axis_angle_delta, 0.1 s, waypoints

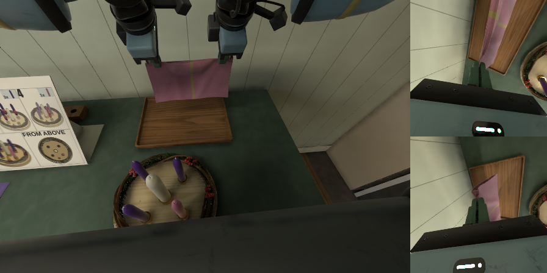R 585 -95 306, 48 0 -88, -88 0 -48, 3. L 584 80 306, 48 0 -88, -88 1 -48, 3. Base. Head -6 54. Camera 181 -7 515, 58 -6 -81, -10 -99 0

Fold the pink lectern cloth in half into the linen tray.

right position: 3.0 -0.2 -1.4; rotation: -0.10 -0.99 -0.03 2.0; gripper: 0.1
left position: 3.0 -0.2 -1.5; rotation: -0.09 -0.99 -0.09 2.5; gripper: 0.0
base: 0.0 0.0 0.0
